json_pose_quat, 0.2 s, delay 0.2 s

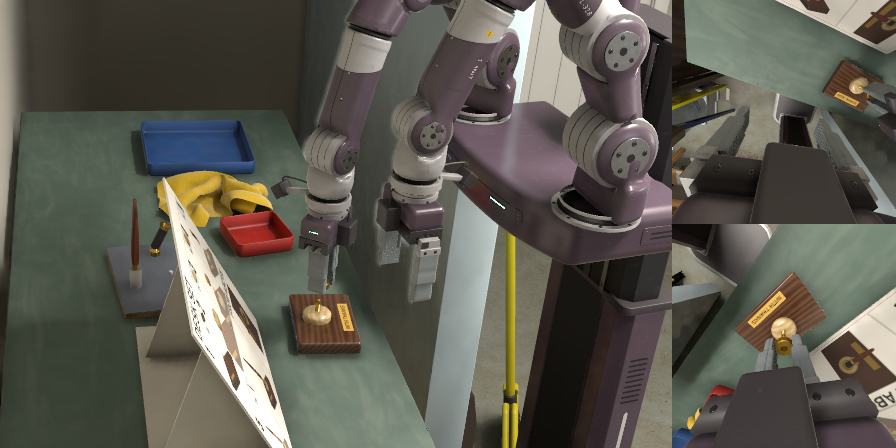R 390 -26 945, 0 0 -100, 71 71 0, 24. L 352 173 1068, 0 0 -100, 0 -100 0, 94. Base. Camera 1005 1367 1847, -37 -81 -46, -92 37 8
{"right": {"position": [0.390, -0.026, 0.945], "rotation": [0.000, -0.383, -0.924, -0.001], "gripper": 0.024}, "left": {"position": [0.352, 0.173, 1.068], "rotation": [0.000, -1.000, 0.000, 0.001], "gripper": 0.094}, "base": [0.000, 0.000, 0.000]}

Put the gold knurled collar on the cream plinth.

{"right": {"position": [0.390, -0.029, 0.932], "gripper": 0.000}}
